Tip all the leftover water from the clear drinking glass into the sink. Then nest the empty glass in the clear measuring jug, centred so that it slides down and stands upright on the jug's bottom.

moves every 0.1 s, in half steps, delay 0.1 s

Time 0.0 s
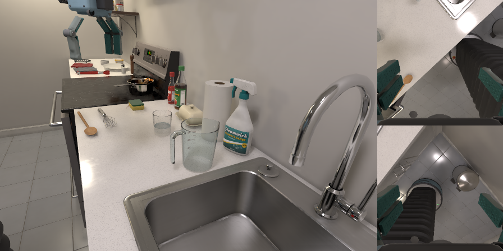C524 R470551222501600499470500405120e416512240 L447517384500600501471501404120e400453419

hold
L506500502499498497500
L531498514497494491500
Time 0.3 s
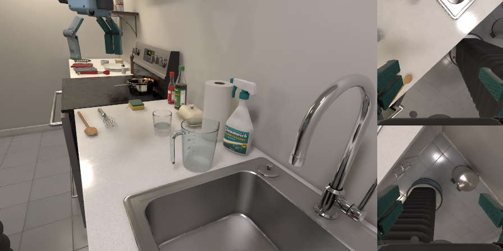C524 R470551222501600499470500405120e416512240 L448517384500600501471501404120e400453420

L571496537493488478500
L610500566491478467500
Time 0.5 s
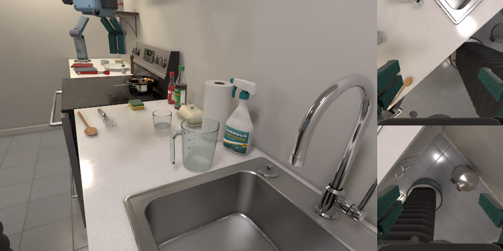C524 R470551222501600499470500405120e416512240 L454517387507600498475500403120e401457422

L637508605491464460500
L644528644492450458500
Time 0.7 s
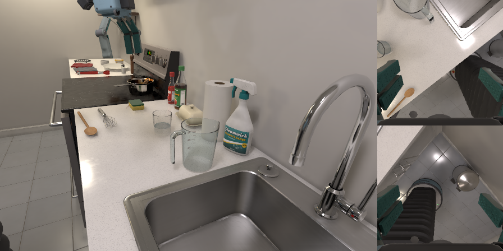C524 R470551222501600499470500405120e416512240 L464517394516599496482499402120e402461424

L625560674498440464500
L588600688503432478500
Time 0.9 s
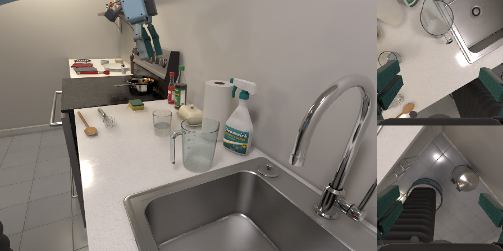C524 R470551222501600499470500405120e416512240 L478521410530595496500495400120e404472428

L545636677506432492500e527640499
L505658650509438504500
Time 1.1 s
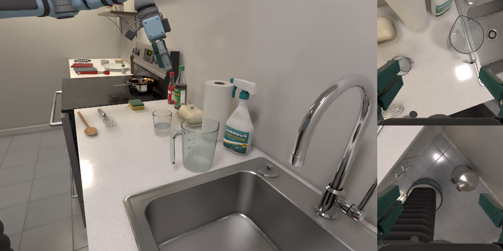C524 R470551222501600499470500405120e416512240 L486537434534594503529493404120e408494430

L478658612512448514500
L466632574513460516500
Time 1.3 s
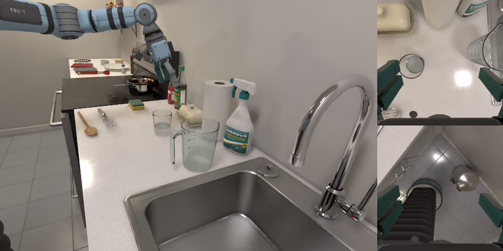C524 R470551223501600499470500405120e416512240 L484554446528595510546496411120e410506428

L471588538510476514500
L481542516509488508500
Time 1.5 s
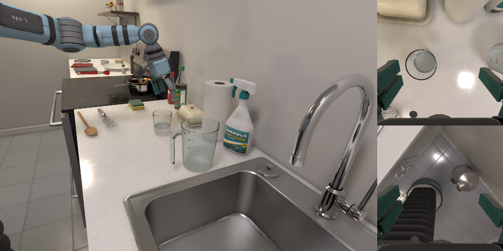C524 R470551222501600499470500405120e416512240 L481565450522596514554500416120e411512426

hold
L497500501
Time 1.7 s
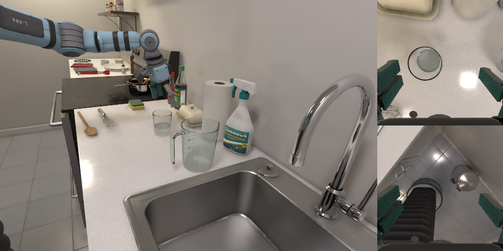C524 R470551222501600499470500405120e416512240 L480566451520596517555503417120e411513426

hold
L500500500500500500460
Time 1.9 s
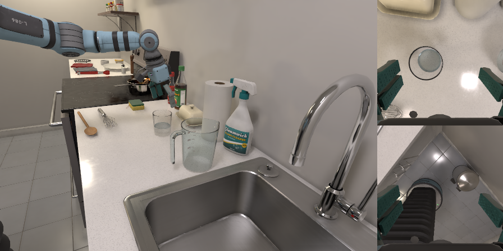C524 R470551222501600499470500405120e416512240 L480566451520596518555503417120e411513425

L500502500500500500460
L500504500500500500460
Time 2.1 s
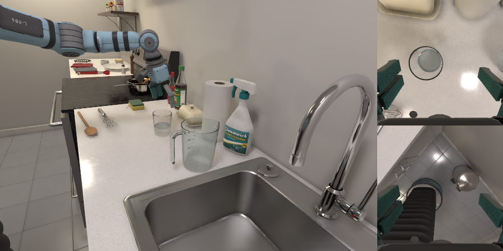C524 R470551222501600499470500405120e416512240 L480566451520596517555503417113e411513425

L500512500500500500460
L499518502502500501463
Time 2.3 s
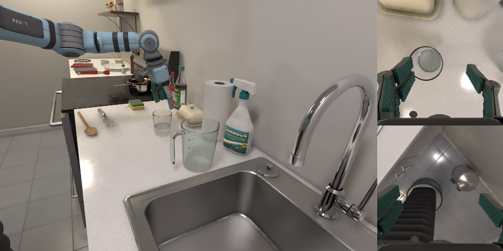C524 R470551222501600499470500405120e416512240 L480567451520596517555503417068e411514425

L499526502
L499530504502500501500
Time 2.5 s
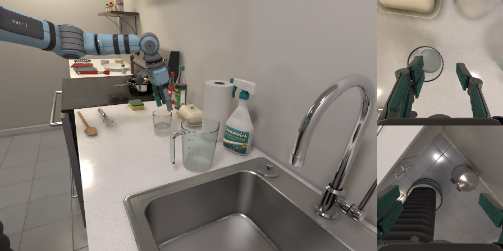C524 R470551222501600499470500405120e416512240 L480569451520596518555504417051e412515425

L499534504
L499538502501500503500
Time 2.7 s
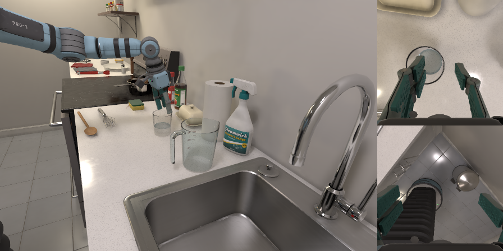C524 R470551222501600499470500405120e416512240 L480573452519596518555504417050e413518423

L498538499
L500536500
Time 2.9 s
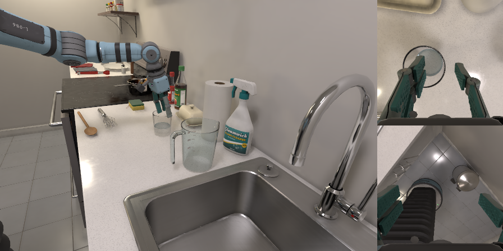C524 R470551222501600499470500405120e416512240 L480578452518597518555505417050e414520421

L500528500
L500518500
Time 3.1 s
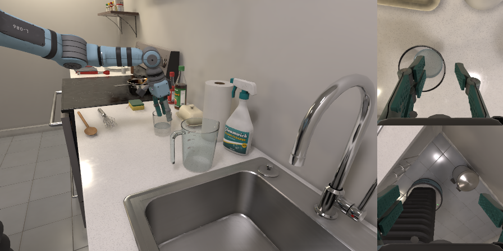C524 R470551222501600499470500405120e416512240 L480581452518597518555505417050e414522420

L500508500
L500502500502498501500
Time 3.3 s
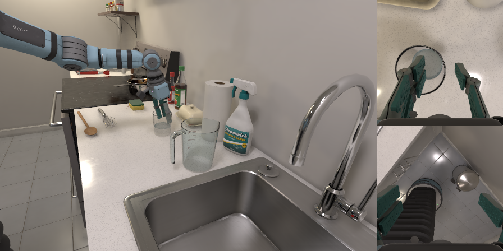C524 R470551222501600499470500405120e416512240 L480582452518597518555505417050e415522420

hold
L498500499500500500460
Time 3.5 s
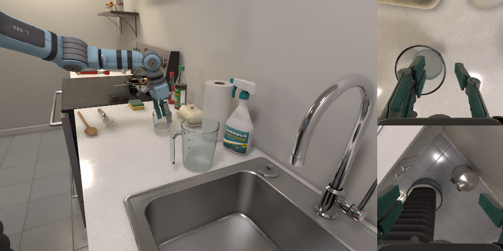C524 R470551222501600499470500405120e416512240 L480582452517597519556506417050e415523419

L498500499500500500460
L500498500500500500460
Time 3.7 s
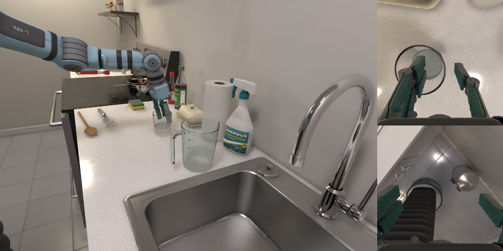C524 R470551222501600499470500405120e416512240 L480582452517597519556506417036e415523420

L500498500500500500463
hold
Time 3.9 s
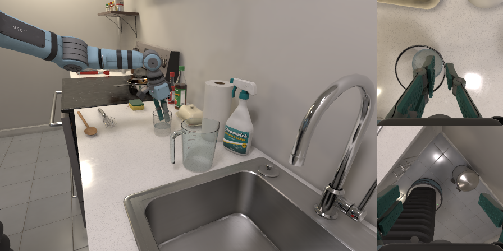C524 R470551222501600499470500405120e416512240 L480582452517597518556506417012e415523420

hold
hold
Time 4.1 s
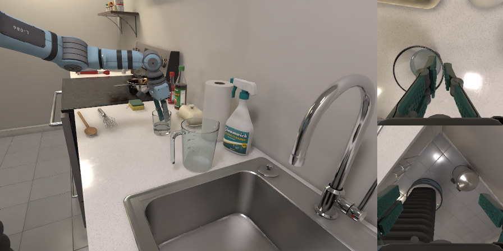C524 R470551222501600499470500405120e416512240 L480582452517597518556506417012e415523420

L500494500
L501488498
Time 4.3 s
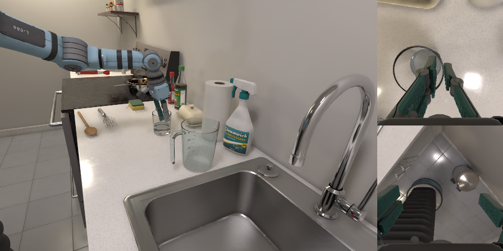C524 R470551222501600499470500405120e416512240 L480582452517597518556505417012e415523420

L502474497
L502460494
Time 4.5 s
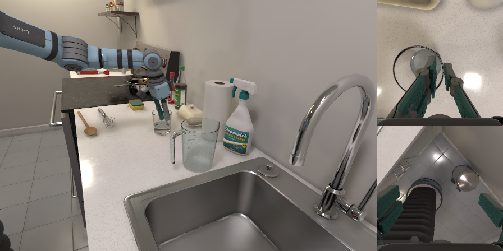C524 R470551222501600499470499405120e416512240 L481581452517597518556505417012e415522420

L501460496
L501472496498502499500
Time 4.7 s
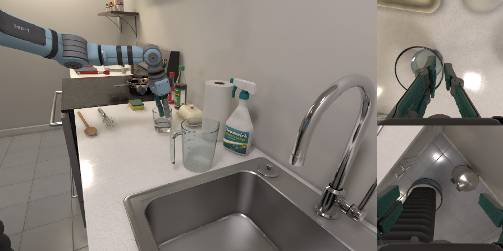C524 R470551222501600499470499405120e416512240 L481576451518597518556506417014e414520421

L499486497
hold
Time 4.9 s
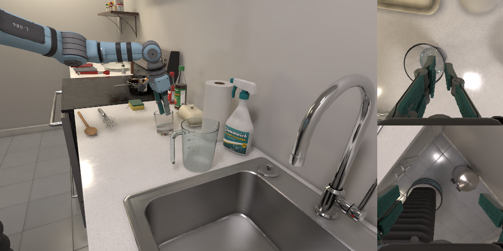C524 R470551222501600499470500405120e416512240 L481574451518597518555505417015e414519422

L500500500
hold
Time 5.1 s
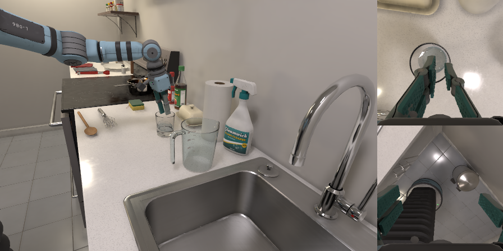C524 R470551222501600499470500405120e416512240 L481574451518597518555505417015e414519422

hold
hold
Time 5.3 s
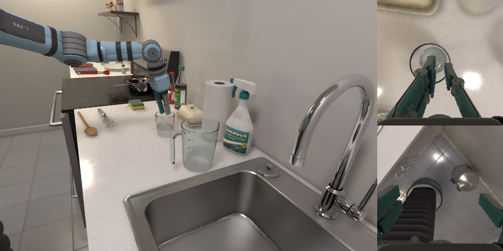C524 R470551222501600499470499405120e416512240 L481574451518597518555505417015e414519422

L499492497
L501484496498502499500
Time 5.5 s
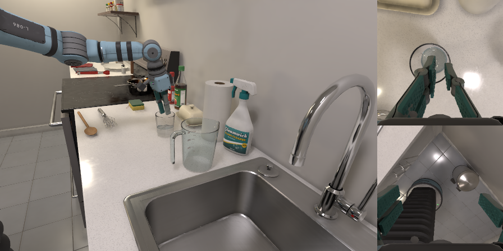C524 R470551222501600499470500405120e416512240 L481574451518597518555505417009e414519422

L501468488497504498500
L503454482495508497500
